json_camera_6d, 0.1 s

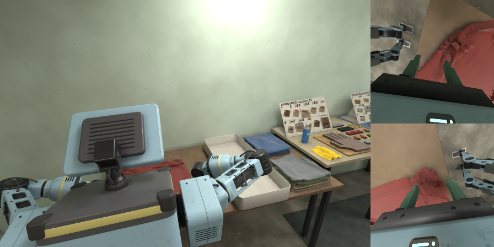R 71 439 1030, -1 92 39, 4 39 -92, 70. L -418 512 961, 10 91 41, -32 -36 88, 58. Base. Camera 906, -9 -91 -40
{"right": {"position": [0.071, 0.439, 1.030], "rotation": [0.999, -0.012, 0.041, 0.042, 0.395, -0.918], "gripper": 0.070}, "left": {"position": [-0.418, 0.512, 0.961], "rotation": [-0.943, 0.216, -0.255, -0.319, -0.357, 0.878], "gripper": 0.058}, "base": [0.000, 0.000, 0.000]}

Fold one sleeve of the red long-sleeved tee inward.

{"right": {"position": [0.073, 0.446, 1.036], "rotation": [0.985, -0.063, 0.160, 0.172, 0.378, -0.910], "gripper": 0.070}, "left": {"position": [-0.409, 0.517, 0.967], "rotation": [-0.977, 0.163, -0.140, -0.193, -0.375, 0.907], "gripper": 0.054}, "base": [0.000, 0.000, 0.000]}
